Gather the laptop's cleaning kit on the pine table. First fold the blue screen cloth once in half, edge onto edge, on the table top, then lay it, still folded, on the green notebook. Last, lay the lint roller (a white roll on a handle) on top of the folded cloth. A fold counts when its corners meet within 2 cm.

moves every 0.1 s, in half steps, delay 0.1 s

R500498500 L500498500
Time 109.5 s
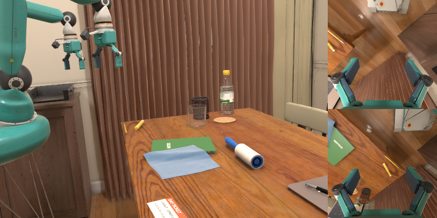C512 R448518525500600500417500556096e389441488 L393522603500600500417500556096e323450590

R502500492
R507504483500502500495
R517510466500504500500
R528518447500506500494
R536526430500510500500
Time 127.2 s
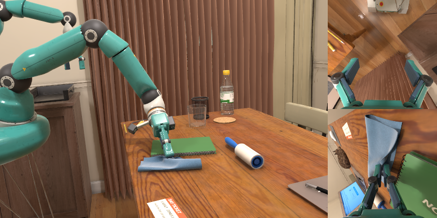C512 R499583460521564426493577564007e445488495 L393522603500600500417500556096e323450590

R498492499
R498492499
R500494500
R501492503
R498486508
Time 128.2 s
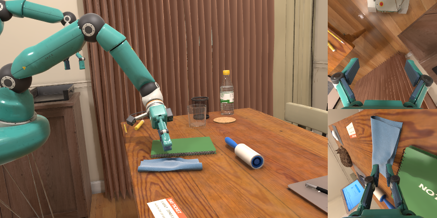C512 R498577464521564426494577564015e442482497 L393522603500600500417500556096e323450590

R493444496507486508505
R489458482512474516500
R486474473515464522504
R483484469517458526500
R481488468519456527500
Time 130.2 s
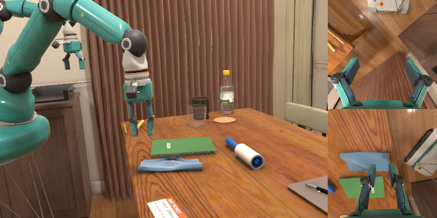C512 R482558441501600499400501503029e425469472 L393522603500600500417500556096e323450590

R500496500500500500500
hold
R500498500
R500498500500500500497
hold
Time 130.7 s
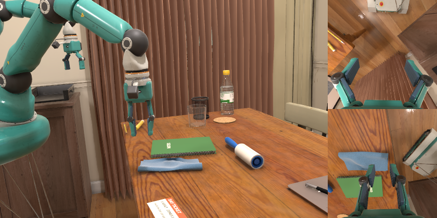C512 R482557441500600500400500502033e425469472 L393522603500600500417500556096e323450590

hold
hold
R501510505
R504524514500502500500
R505544524500504500500
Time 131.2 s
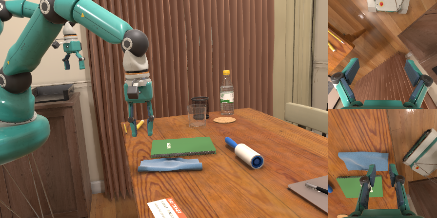C512 R482558441500600500400500502030e425469472 L393522603500600500417500556096e323450590

R507558532498506499500
R507564536498506499500
R506562534500506500500
R504552521500504500500
R503542511
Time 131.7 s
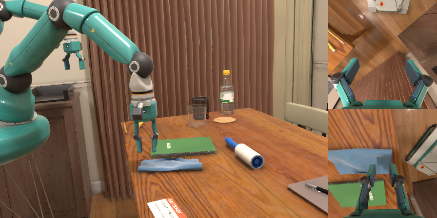C512 R484574449500600500400500507030e430475473 L393522603500600500417500556096e323450590

R501534505
R499528502
R498520499
R501512498
hold
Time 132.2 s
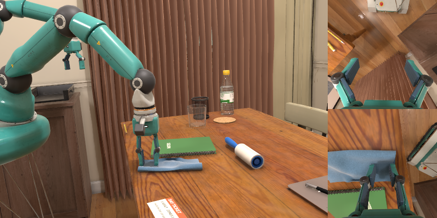C512 R484584451500600500400500508030e434480473 L393522603500600500417500556096e323450590

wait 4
R498500499
hold
R500502500
hold
hold
hold
R500502500500500500490
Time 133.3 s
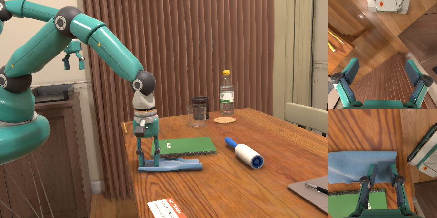C512 R484585451500600500400500508030e434480472 L393522603500600500417500556096e323450590

R500504500500500500490
R500502500500500500490
R500502500500500500490
R500504500501500498490
R500502500501500498493
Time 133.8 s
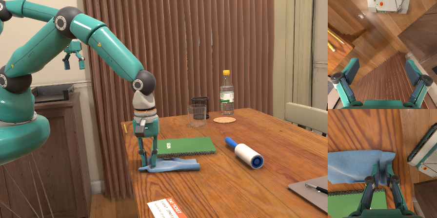C512 R484585451500600499400500508014e434480473 L393522603500600500417500556096e323450590

R498502499500500500495
hold
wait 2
R501504498
hold
R500502500
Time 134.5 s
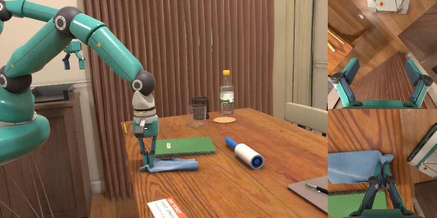C512 R484585451500600500400500508003e434480472 L393522603500600500417500556096e323450590

hold
hold
hold
R500504500
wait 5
R500502500
hold
hold
R500504500
hold
hold
hold
hold
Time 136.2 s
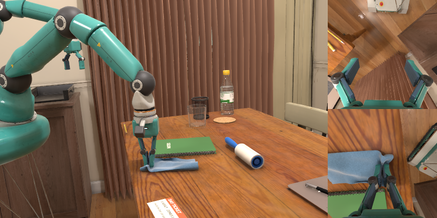C512 R484585451500600499400500508003e434480472 L392522603500600500417500556096e323450590

hold
hold
hold
hold
hold
hold
R500502500
hold
R500504500
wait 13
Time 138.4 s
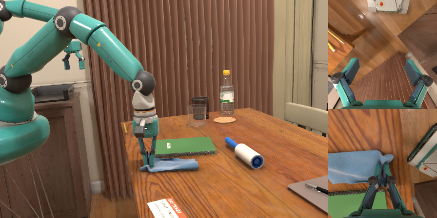C512 R484585451500600499400500508003e434480472 L392522603500600500417500556096e323450590

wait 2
R503492502
R507480504501500498500
R510460506500500496500
R513440510
R516426512500498496500
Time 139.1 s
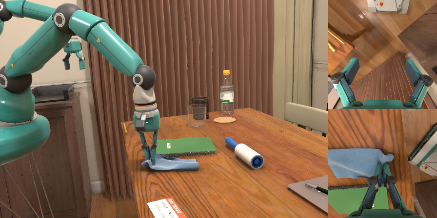C512 R486581452501600500400501508003e433478473 L393522603500600500417500556096e323450590

R518422513500498496500
R517422514500500496500
R519422515500500496500
R522424515500498496500
R525428517500498496500
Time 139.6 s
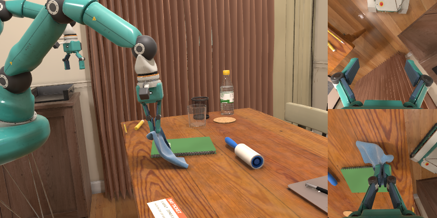C512 R491559456506600500400506507003e428469478 L393522603500600500417500556096e323450590

R534442524500498493500
R546458536499498490500
R558474543500498488500
R565486547500498488500
R568490551500496488500
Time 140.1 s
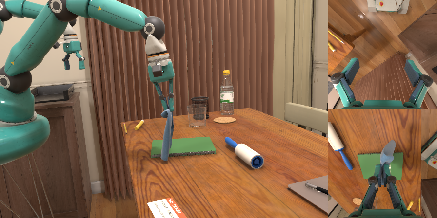C512 R503547465514599499401514505003e428467482 L393522603500600500417500556096e323450590

R569490552501496487500
R569488552501498487500
R568488551499498486500
R565490547499498486500
R557490542500498488500
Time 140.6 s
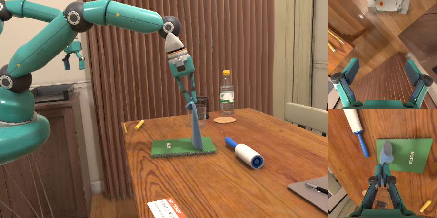C512 R520545478524597499403524502003e436475488 L393522603500600500417500556096e323450590

R542492531501498491500
R526494519501498494500
R512496507
hold
hold
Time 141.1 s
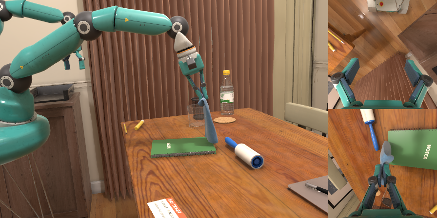C512 R530544486531595500405531501003e441482492 L393522603500600500417500556096e323450590

hold
hold
hold
hold
hold
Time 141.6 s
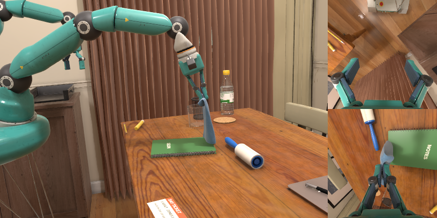C512 R531544486531595500405531501003e441482492 L393522603500600500417500556096e323450590

hold
hold
R498498499
R493502500
R487508499
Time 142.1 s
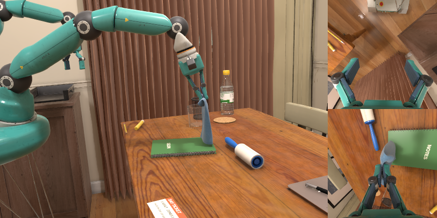C512 R530545486531595500405531501003e441482492 L393522603500600500417500556096e323450590

R475516499
R461522500500498504500
R452524500499498509500
R447526499500500512500
R447534499499500513500
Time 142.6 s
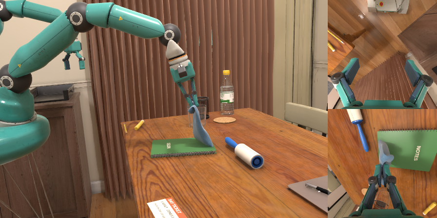C512 R521551486527596500404527500003e437475490 L393522603500600500417500556096e323450590

R452540500500500516500
R453548501500500516500
R456552500500500516500
R463554500501500514500
R468554500500500512500
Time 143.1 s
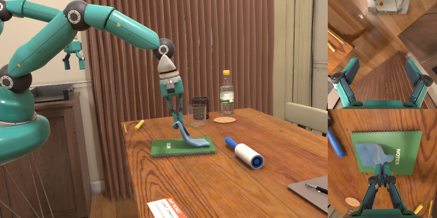C512 R509562486514599500401514500003e436474489 L393522603500600500417500556096e323450590

R470554499500500512500
R470552499500500512500
R472544500499500509500
R475534499500500507500
R479524500500500504500
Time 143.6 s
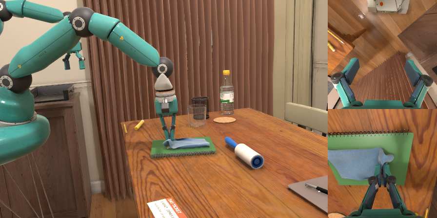C512 R501578486504600500400504500003e439479489 L393522603500600500417500556096e323450590

R484516500500500504500
R488508500
R493504500501500503505
R493502500
R491502499500500500515
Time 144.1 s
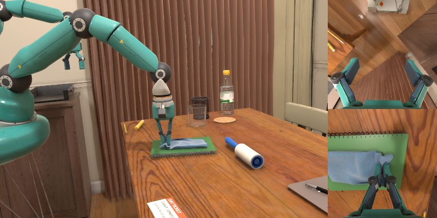C512 R497582486501600500400501500004e440480488 L393522603500600500417500556096e323450590

R489502498
R489504498500500500516
R488504500
R488504500501500503509
R491504499
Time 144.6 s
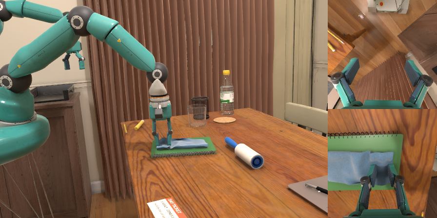C512 R495582486501600500400501500029e439478488 L393522603500600500417500556096e323450590

R494502499
R496496500500500500500
R496486500
R497466501
R500448500
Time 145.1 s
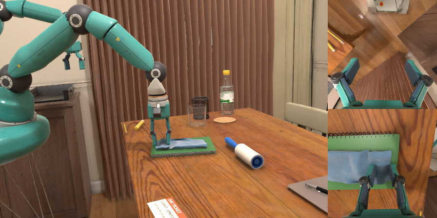C512 R494581486501600500400501500032e438477488 L393522603500600500417500556096e323450590

R500450500
R500464500
R500482500
hold
hold
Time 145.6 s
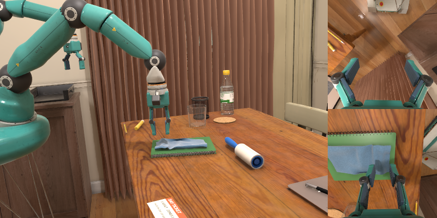C512 R494571486501600500400501500032e434472488 L393522603500600500417500556096e323450590

hold
R510494494500498496504
R524492486502498489500
R546490476503496479500
R565488468502492469504
R579484460503490463500
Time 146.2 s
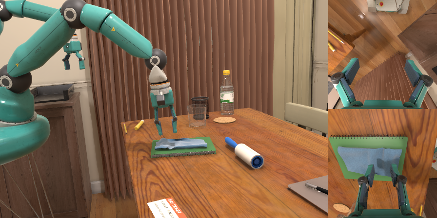C512 R501570482512599501401512497037e434472487 L393522603500600500417500556096e323450590

R590482457504488456504
R592482456505488455500
R591482455504488456503
R584480459503490458500
R574482464503492463500
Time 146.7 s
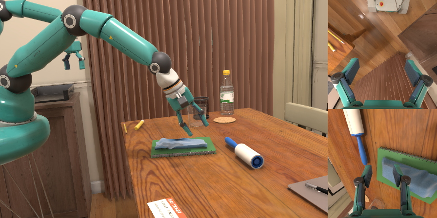C512 R523567472545589508412545489047e436478481 L393522603500600500417500556096e323450590

R553486473503494471500
R533490482501496482500
R517494491501498491500
hold
hold
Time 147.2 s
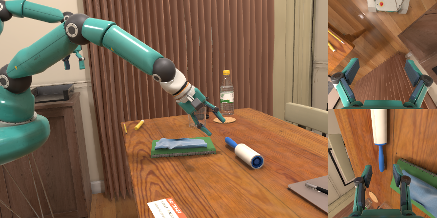C512 R536564466562577512424564486047e439485477 L393522603500600500417500556096e323450590

hold
R512508503499500497503
R525524505500500496496
R539542509500502496500
R550548510501502494486
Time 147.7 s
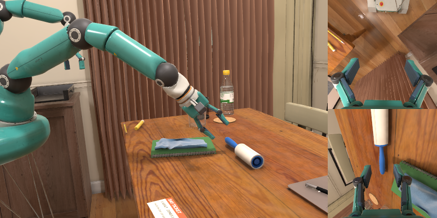C512 R539568467564576512425565486049e441489477 L393522603500600500417500556096e323450590

R545544510
R535536507499500497493
R528526504
R523522504499502497495
R519516504
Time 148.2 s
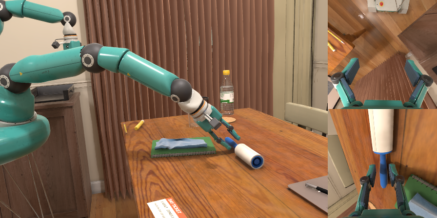C512 R549579469566574512427567487029e447508479 L393522603500600500417500556096e323450590

R512512503
hold
R503498499
hold
hold
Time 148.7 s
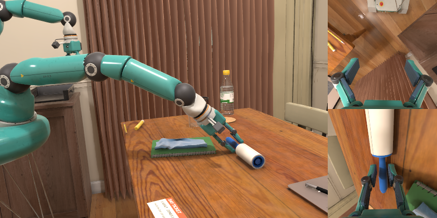C512 R552582469566574511427567487026e448514480 L393522603500600500417500556096e323450590

hold
R500496500500500500474
hold
hold
hold
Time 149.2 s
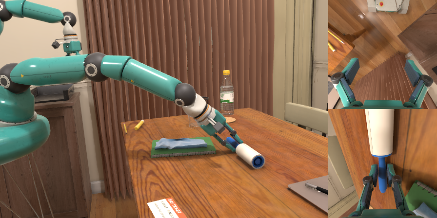C512 R552582469566574511427567487019e448515481 L393522603500600500417500556096e323450590

hold
hold
hold
hold
R498488499
R496476500
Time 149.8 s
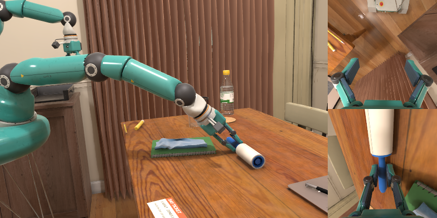C512 R552582469566574511427567487018e448515481 L393522603500600500417500556096e323450590

R491458499
R487444502
R486442504502504501500
R485448505502510504500
R483464509501518505500
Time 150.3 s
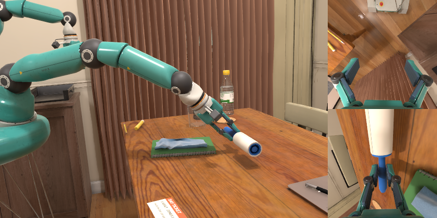C512 R550573470567574511427568488018e446503480 L393522603500600500417500556096e323450590

R482478511503526506500
R480490514505532507500
R480494514505534507500
R479494516505536507500
R479494513506536510500
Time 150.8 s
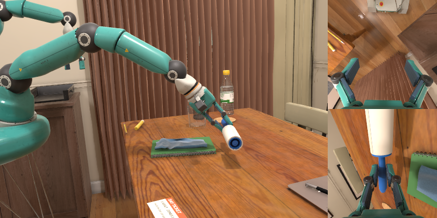C512 R545567473563578498423563510018e444491485 L393522603500600500417500556096e323450590

R480496514506536510500
R481494512505536507500
R480494514505536507500
R478494515507536508500
R479496513507536508500
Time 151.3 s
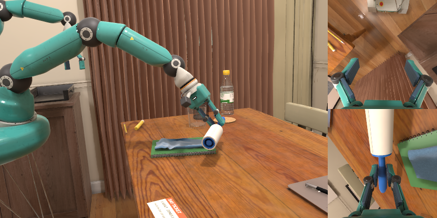C512 R539566477553583482426556538018e444487491 L393522603500600500417500556096e323450590

R480496514505536507500
R479496516504536509500
R479496516506536510500
R479496516507536508500
R478494515505536507500
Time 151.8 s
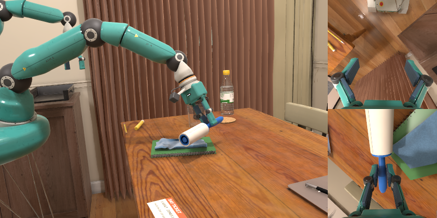C512 R534566481538588471440547564018e445488496 L393522603500600500417500556096e323450590

R478494515505536507500
R479496516507534508500
R479496516506534510500
R479496516506534510500
R480494514505534507500
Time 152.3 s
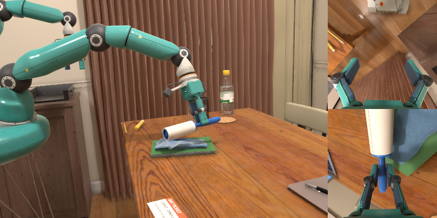C512 R528566486520592466462539584018e447492501 L393522603500600500417500556096e323450590

R481494512505530507500
R487496511504520505500
R492496507502512504500
R496496502501506503500
hold
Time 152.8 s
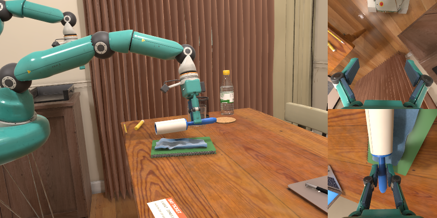C512 R524565489508594467480534592018e449498504 L393522603500600500417500556096e323450590

hold
R498496499
hold
hold
R500506500
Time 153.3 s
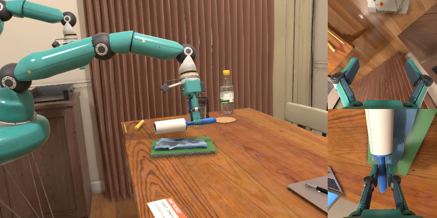C512 R524565489507594467481534592018e449499504 L393522603500600500417500556096e323450590

R502520501
R506534501498502499500
R508540502
R505536503
R502526501
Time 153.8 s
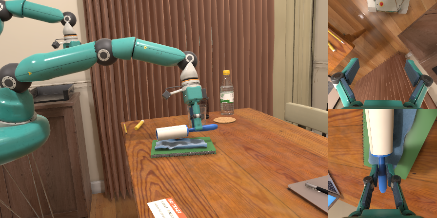C512 R525571490507594466482535592018e451505505 L393522603500600500417500556096e323450590

R500516500
R500508500
R500502500
hold
hold
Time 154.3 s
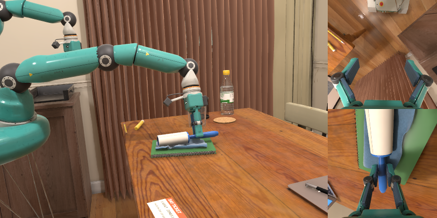C512 R526578490507594466482535592018e451509505 L393522603500600500417500556096e323450590

hold
hold
R500498500501500498515
R500498500501500498510
R498498499
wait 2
